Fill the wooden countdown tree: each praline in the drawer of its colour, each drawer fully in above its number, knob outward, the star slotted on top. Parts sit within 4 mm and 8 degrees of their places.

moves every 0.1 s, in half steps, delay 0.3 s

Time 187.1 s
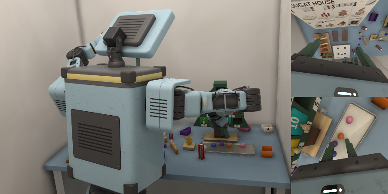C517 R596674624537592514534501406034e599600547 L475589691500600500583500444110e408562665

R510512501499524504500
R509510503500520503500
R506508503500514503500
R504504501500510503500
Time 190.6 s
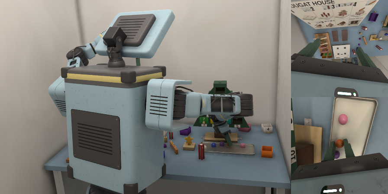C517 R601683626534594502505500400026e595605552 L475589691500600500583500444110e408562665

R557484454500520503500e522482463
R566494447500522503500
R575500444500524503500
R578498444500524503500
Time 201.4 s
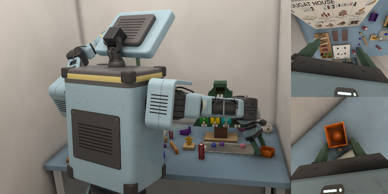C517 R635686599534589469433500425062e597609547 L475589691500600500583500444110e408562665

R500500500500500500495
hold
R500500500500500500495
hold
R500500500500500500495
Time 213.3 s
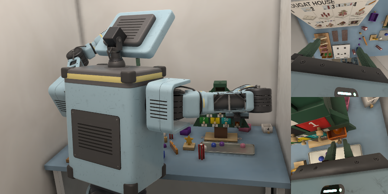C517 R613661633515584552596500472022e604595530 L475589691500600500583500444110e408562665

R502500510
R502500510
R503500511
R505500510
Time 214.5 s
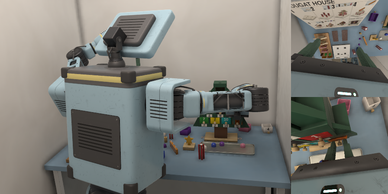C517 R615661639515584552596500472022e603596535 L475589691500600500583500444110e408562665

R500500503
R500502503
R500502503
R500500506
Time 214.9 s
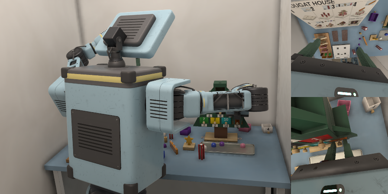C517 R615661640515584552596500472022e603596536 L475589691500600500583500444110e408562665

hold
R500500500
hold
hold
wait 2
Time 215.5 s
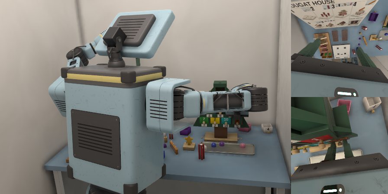C517 R615662640515584552596500472022e603596536 L475589691500600500583500444110e408562665

hold
R495498487500500500512
R489496471
R485496455499502501500
R479498450497504500500
R472506463492512503500
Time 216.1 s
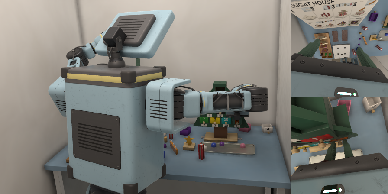C517 R614661638515584552596500472031e604595533 L475589691500600500583500444110e408562665

R467512480485520505500
R463514493482526508500
R462512497482526508500
R462512497482526508500
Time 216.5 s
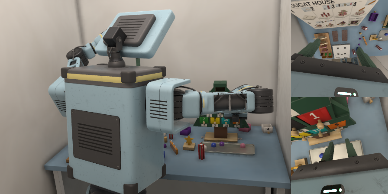C517 R609662629517586548594500466034e605595529 L475589691500600500583500444110e408562665

R462512494482528510500
R462514494483528512500
R462516497483528512500
R463520501482528513500
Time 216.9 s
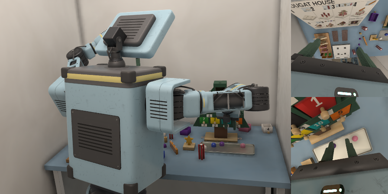C517 R601665628520593532585500448034e603595538 L475589691500600500583500444110e408562665

R465522502485528513500
R463526504486526515500
R463528507486526515500
R466528507488526513500
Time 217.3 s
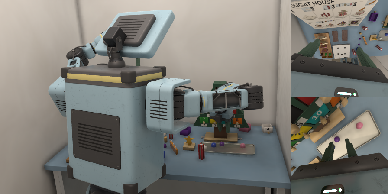C517 R593668628516597516572500431034e600597546 L475589691500600500583500444110e408562665

R469524504490522513500
R473520502492518512500
R477518503495516509500
R485512505496514507500
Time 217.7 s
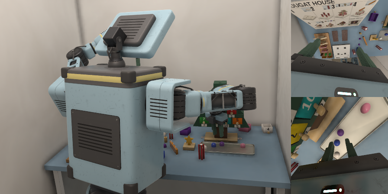C517 R585674629507600505558500418034e596601554 L475589691500600500583500444110e408562665

R487508502497510506500
R494504500
hold
hold
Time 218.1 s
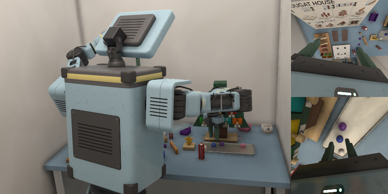C517 R581677630501600500548500412034e594603556 L475589691500600500583500444110e408562665

R503512497
R503522494
R503528494499500501500
R501524499
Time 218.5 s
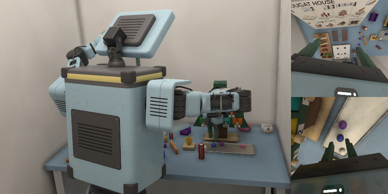C517 R581679630500600500547500412034e594603556 L475589691500600500583500444110e408562665

R500524500
R500524500
R500522500
R500520500
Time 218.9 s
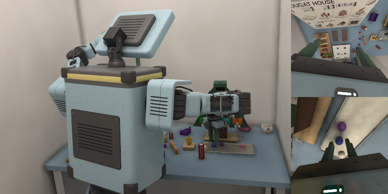C517 R581684629500600499547500412034e593606556 L475589691500600500583500444110e408562665

R500512500
hold
hold
R500498500500500500497
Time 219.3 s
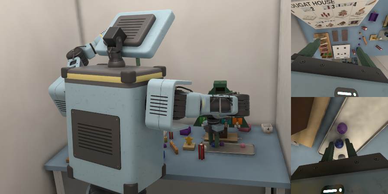C517 R581688629500600499547500412034e592608557 L475589691500600500583500444110e408562665

hold
R500500500500500500497
hold
R500500500500500500497
hold
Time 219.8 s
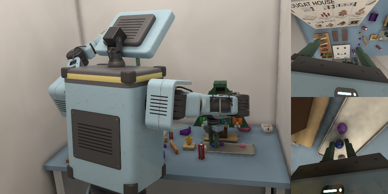C517 R581688629500600499547500412028e592608557 L475589691500600500583500444110e408562665

R500500500500500500497
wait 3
R500484500
R499468499
R499454501
R496448499500502500500e510468495
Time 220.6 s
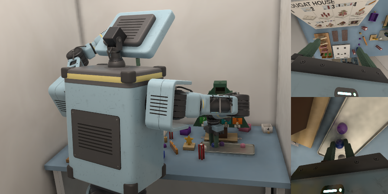C517 R581688629500600499547500412026e592608557 L475589691500600500583500444110e408562665

R483444492500508500500
R467450480500514500500
R443466471500522500500
R425478465500530500500
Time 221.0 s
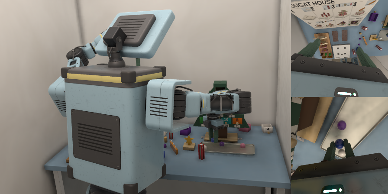C517 R580677629500600500546500411026e595601555 L475589691500600500583500444110e408562665

R413486462499532501500
R410488462499532501500
R410494467500532500500
R410498476500530500500
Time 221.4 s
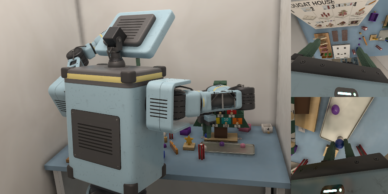C517 R567671622500600500529500404026e596599553 L475589691500600500583500444110e408562665

R407502479499530501500
R407504479499528501500
R405508479500528500500
R406510480500528500500e466516545
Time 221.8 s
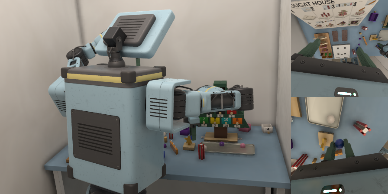C517 R547669616500600500507500400026e594601557 L475589691500600500583500444110e408562665

R409512480500528500500
R413512481500526500500
R419510484499524501500
R430506486500520503500
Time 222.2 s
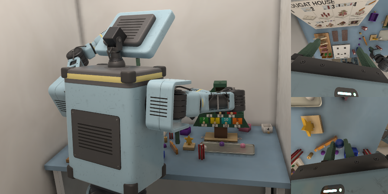C517 R527671612500600500485500401026e586605567 L475589691500600500583500444110e408562665

R446510490501516501500
R460516493500512500500
R479520496500508500500
R491522497
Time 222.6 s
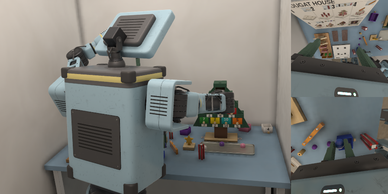C517 R510673609499600500469500405026e578611574 L475589691500600500583500444110e408562665

R500514497
hold
R500500500
hold
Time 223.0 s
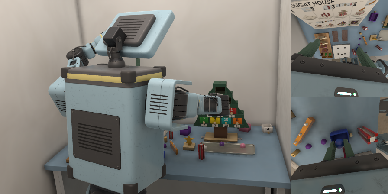C517 R506678608500600500464500407026e576613575 L475589691500600500583500444110e408562665

R500502500
R499510499
R497518497499498499500
R497522497
R499522499
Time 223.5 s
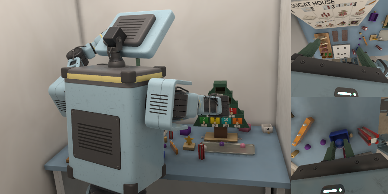C517 R506678608499600500465500406026e576614575 L475589691500600500583500444110e408562665

R500524500
R500524500
R500520500
R499516499
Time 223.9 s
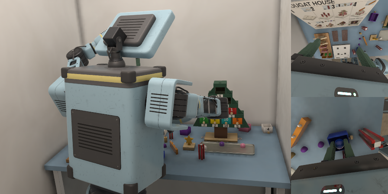C517 R506683607500600499466500406026e574616574 L475589691500600500583500444110e408562665

R500510500
R500504500
hold
hold
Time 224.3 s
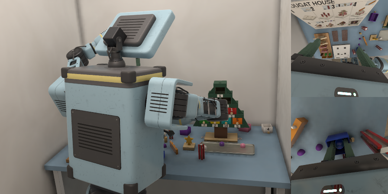C517 R506687607500600500466500406026e574618574 L475589691500600500583500444110e408562665

R500500500500500500504
hold
hold
hold
hold
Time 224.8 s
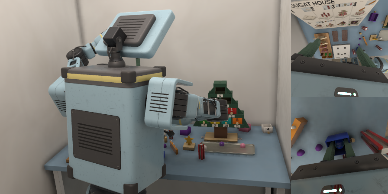C517 R506687607500600500466500406030e574618574 L475589691500600500583500444110e408562665

hold
R500484500
R500470500
R500464500
R500464500
R501464501500498500500
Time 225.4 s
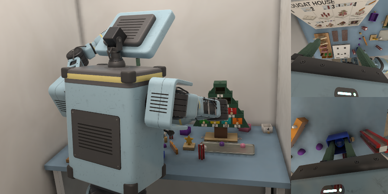C517 R506684607500600500465500406030e574617574 L475589691500600500583500444110e408562665

R501468501501494499500
R501480499500488497500
R501492499498482496500
R500500497497478494500
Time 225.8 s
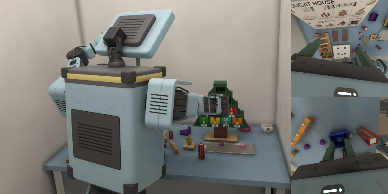C517 R506676607500600500467500406030e575613575 L475589691500600500583500444110e408562665

R501500496498474493528
R503500497500470492500
R503500497498466490500
R503500497498466490500
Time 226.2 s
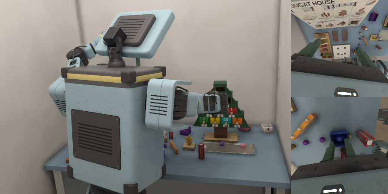C517 R506675607504600499483500401032e574610577 L475589691500600500583500444110e408562665

R504500498500466492500
R504500498503466491500
R504500498503466491500
R504500498501468490500
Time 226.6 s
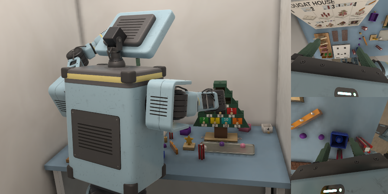C517 R507675606511599501508500400058e572608580 L475589691500600500583500444110e408562665

R503500497501468490500
R500500497503466491500
R498500496504466493500
R494500495504466493500
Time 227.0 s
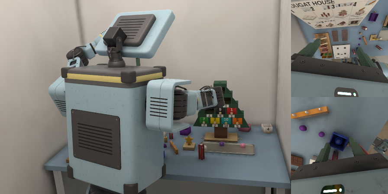C517 R508675606517598506533500405058e570605582 L475589691500600500583500444110e408562665

R493502493504466493500
R491502492505466494500
R494500492505466494500
R494500492505466494500
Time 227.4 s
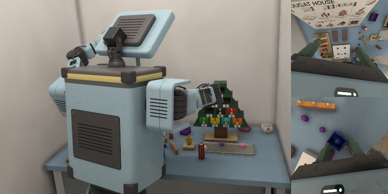C517 R507676605520597514556500417058e569602584 L475589691500600500583500444110e408562665

R493500490505466494500
R493500490505466494500
R494502492507468496500
R494502495507470496500
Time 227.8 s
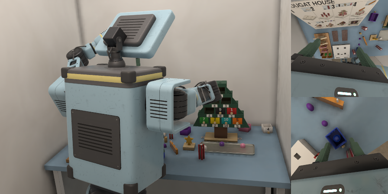C517 R505676603520595523575500434058e567600585 L475589691500600500583500444110e408562665

R493502496506472497500
R494502495506476497500
R496500496506480497500
R497500497503484497500
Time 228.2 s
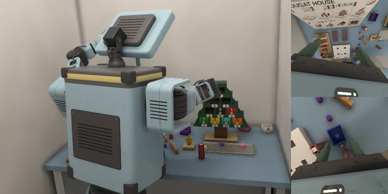C517 R504676601517593532588500453058e567597586 L475589691500600500583500444110e408562665

R499500499501488499500
hold
hold
hold
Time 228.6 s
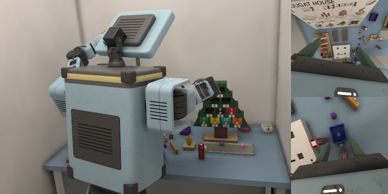C517 R503676601514592536594500465058e566596586 L475589691500600500583500444110e408562665

R502512504
R503524506
R504528507
R504526507501500501500
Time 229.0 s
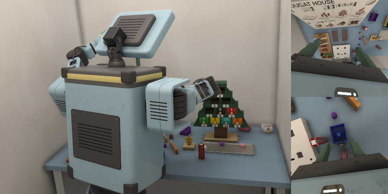C517 R503677601514592536594500465058e566596586 L475589691500600500583500444110e408562665

R506524505
R503522503
R501512501
hold
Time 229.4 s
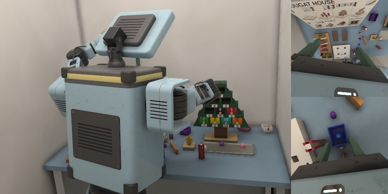C517 R504683602514592537594500465058e567600586 L475589691500600500583500444110e408562665

hold
R500500500
R500500500500500500495
hold
R500500500500500500495
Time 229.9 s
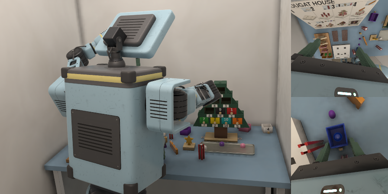C517 R504684602514592537594500465058e567601585 L475589691500600500583500444110e408562665

R500500500500500500495
R500500500500500500495
hold
R500500500500500500495
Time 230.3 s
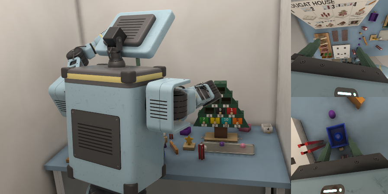C517 R504684602514592537594500465049e567601585 L475589691500600500583500444110e408562665

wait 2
R499484501500500500504
R500466503
R502452504
R504446504
R510440507
R519436509
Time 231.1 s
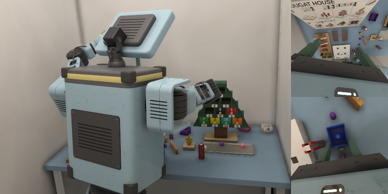C517 R504680603513592537594500465049e568597585 L475589691500600500583500444110e408562665

R543442513
R568452515
R584458516500498500500e570442434
R590460519
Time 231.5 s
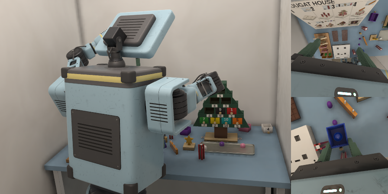C517 R507667604513592537594500465049e573586582 L475589691500600500583500444110e408562665

R591462520500498500500
R591464520500498500500
R591466520499498499500
R591466520499498499500
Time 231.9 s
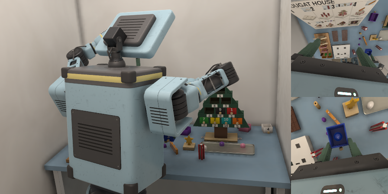C517 R526657608513592537594500466049e588575566 L475589691500600500583500444110e408562665

R591466520500498500500
R591464520
R590466519501498499500e521480434
R590468519
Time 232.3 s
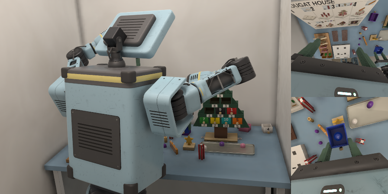C517 R545650612512592537595500468049e597569548 L475589691500600500583500444110e408562665

R587468519499498499500
R590464519500498500500
R591462517500498500500
R590464519
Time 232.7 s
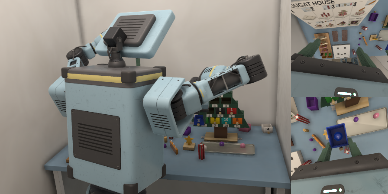C517 R565643616512592537595500469049e601566535 L475589691500600500583500444110e408562665

R581466519501498499500
R570472519
R556478525e497494506
R546484533499498499500
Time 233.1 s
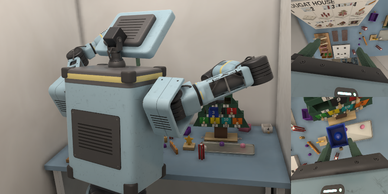C517 R584635620511592537596500471049e602566528 L475589691500600500583500444110e408562665

R528492537
R517500538500500500500
R511502532
R508500524
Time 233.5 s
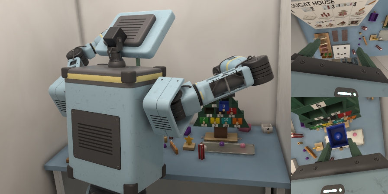C517 R595631625511592537596500472049e602566531 L475589691500600500583500444110e408562665

R505500513
hold
hold
hold
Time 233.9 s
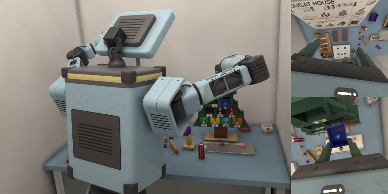C517 R598631631511592537596500472049e601566536 L475589691500600500583500444110e408562665

R500498503
R500498508501500501500
R500498508
R500498508503500500500
hold
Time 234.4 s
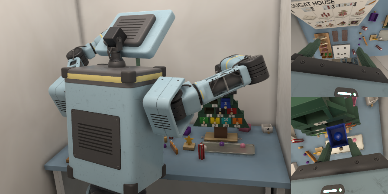C517 R598631632511592538596500472049e601566536 L475589691500600500583500444110e408562665

hold
hold
R501502501
R503502506
